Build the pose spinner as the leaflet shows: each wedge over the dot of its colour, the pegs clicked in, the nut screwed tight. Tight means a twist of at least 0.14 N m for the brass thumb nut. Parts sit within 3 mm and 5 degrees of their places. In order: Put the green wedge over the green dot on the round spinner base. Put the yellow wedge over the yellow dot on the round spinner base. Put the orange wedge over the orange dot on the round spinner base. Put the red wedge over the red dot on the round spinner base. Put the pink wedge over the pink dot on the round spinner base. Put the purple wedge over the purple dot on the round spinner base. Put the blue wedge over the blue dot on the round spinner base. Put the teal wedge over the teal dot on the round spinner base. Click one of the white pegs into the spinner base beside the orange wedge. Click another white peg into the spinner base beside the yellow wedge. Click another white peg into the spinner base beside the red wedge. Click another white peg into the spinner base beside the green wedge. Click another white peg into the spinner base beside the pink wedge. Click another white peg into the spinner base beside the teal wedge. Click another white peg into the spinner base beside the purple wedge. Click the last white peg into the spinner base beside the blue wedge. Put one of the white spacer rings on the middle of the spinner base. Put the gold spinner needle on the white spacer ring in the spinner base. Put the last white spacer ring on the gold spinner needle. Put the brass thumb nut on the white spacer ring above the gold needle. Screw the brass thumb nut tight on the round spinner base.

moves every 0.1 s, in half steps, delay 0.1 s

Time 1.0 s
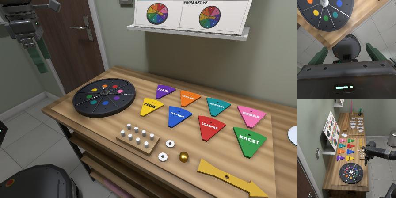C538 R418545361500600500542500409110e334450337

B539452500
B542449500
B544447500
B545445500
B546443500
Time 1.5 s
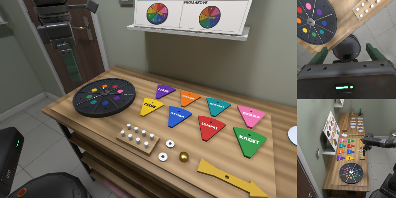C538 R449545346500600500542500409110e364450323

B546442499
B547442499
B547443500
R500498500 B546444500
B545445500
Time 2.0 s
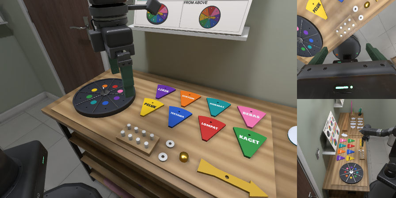C538 R485545328500600500542500409110e399450305

B543447500
B541449500
B539452500
B537456500
B533460500
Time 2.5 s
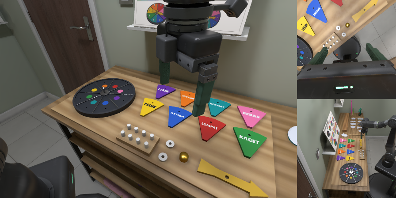C538 R516545313500600500542500409110e432450289

B529464500
B526468500
B522473500
B518478500
B513483500
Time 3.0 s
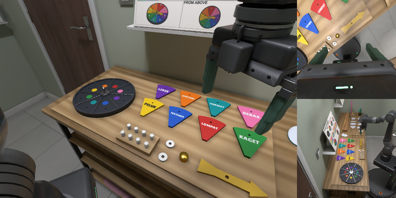C538 R536545303500600500542500409110e453450279

B509489500
B504495500
hold
hold
hold
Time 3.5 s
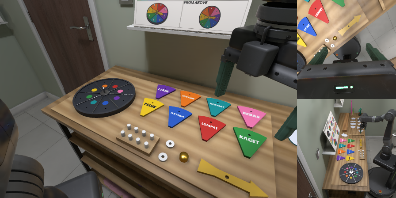C538 R541545301500600500542500409110e459450276

hold
R510510508500498500500
R522522519500496500500
R541546536500494500500
R557566550500492500500
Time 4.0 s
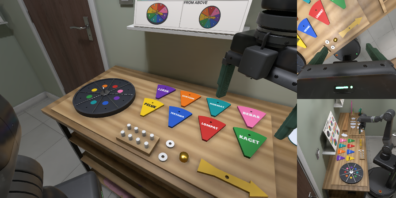C538 R544548304500600500543500410110e462451278

R567582556500490500500
R571588559500488498500
R569592558502488498500
R567594558502488498500
R565598556500490498500
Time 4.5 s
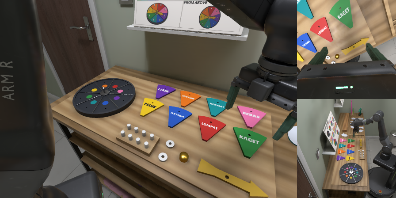C538 R562571319500600500552500415110e485461292

R564598555500490498500
R560594552500490498500
R553588547502490498500
R539566535
R523542524500496498500
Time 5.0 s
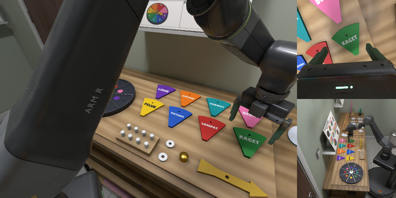C538 R578596332500600500560500420110e507479307

R510516510500498498500
R502506502
hold
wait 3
R498496498
hold
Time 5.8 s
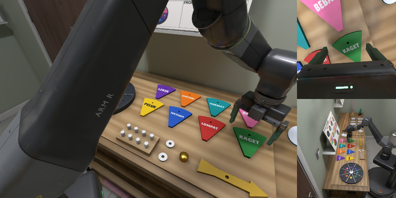C538 R580600335500600500560500420110e510484310

R498496498
hold
R498498500
R498500500
R498510500
R498520500
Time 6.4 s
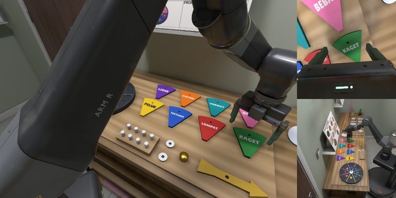C538 R580600335500600500560500420110e510484310

R500526502
R500524502
R498516500
R498506500
hold
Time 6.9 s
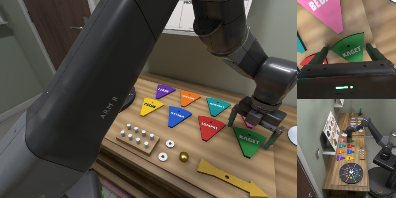C538 R580605335500600500560500420110e512487311

R498500500500500500476
hold
hold
hold
hold
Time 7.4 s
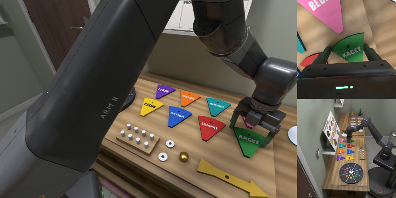C538 R580605335500600500560500420094e512487311

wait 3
R498488500
R494476501500498500500
R476460507500490500500
R454454514500482500500
R421458525500470500500
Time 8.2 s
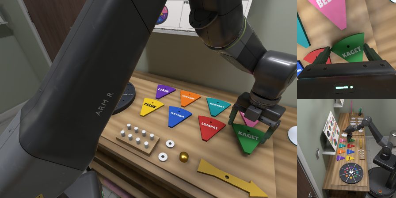C538 R576600336500600500564500423094e510484311

R394470534502458500500
R378476540502450500500
R374476542502450500500
R373476544502450500500
R374478542502448500500
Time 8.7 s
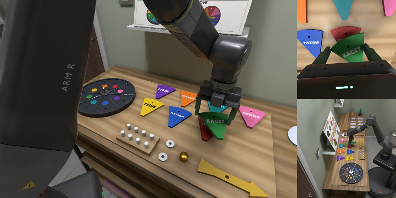C538 R547592346501600501589500455094e491471311

R372480543502448500500
R371482545502448502500
R371484547502448502500
R373488545502448502500
R373488544502450500500
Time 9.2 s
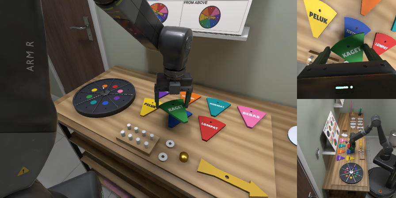C538 R513588358500600502600500501094e471462312

R375488544502450502500
R375488546502448502500
R375492546502448502500
R373494545502448502500
R373494544502448502500
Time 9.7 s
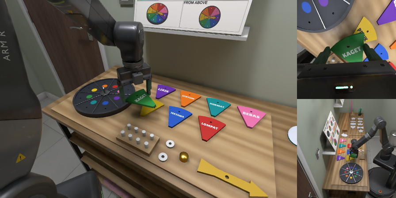C538 R480586370498600502588501547094e454459312

R373492544502448502500
R373494544501448504500
R374496542501448504500
R372498539501448504500
R370498541502450502500
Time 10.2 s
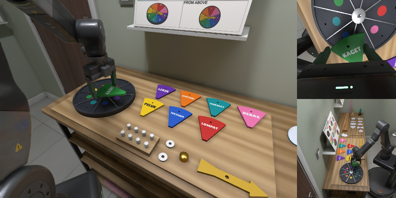C538 R447584381495600501556501583094e440460315

R370500543502450502500
R381506539500454502500
R403516530499460504500
R436532521499472504500
R466544513502484502500
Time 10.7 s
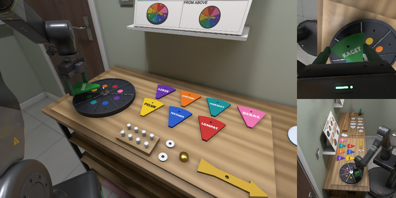C538 R417587390494600499518502598094e426465322

R487540505
R496528501
R500514500
hold
hold
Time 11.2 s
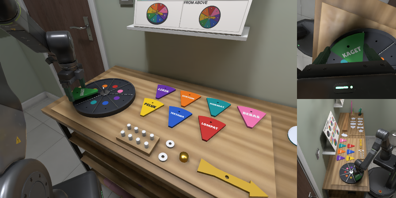C538 R413595392493600499514502599094e422469327

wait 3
R502500498
hold
hold
R502498500
hold
hold
R500506498
R498512498
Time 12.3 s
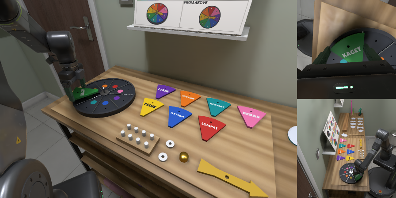C538 R414595392493600499514502599094e423470328

R498518500
R500520500500500498500
R502516500
R504510499501500496500
R506504499
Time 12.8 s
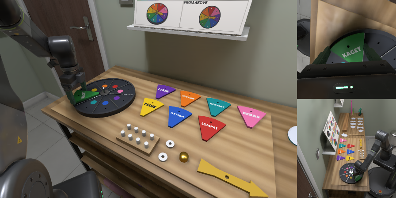C538 R413599392494600499514502599094e421472330

R506502499501500496500
R506502499501500496500
R502502498501500496500
hold
R500500498502500498500
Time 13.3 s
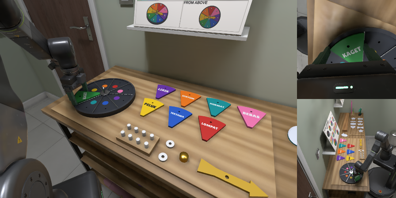C538 R415600392498600500514501599094e421472331

R502502498502500498500
R502502498500500498514
R502500498500500498510
R502500498500500500500
hold
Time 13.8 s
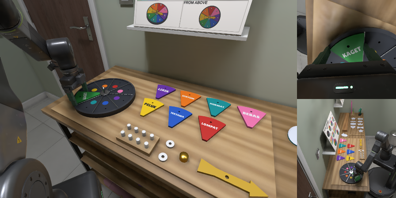C538 R415601392500600501514499599094e420472331

hold
hold
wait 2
R500490498
R502478498500502500500
R517462498500512500500
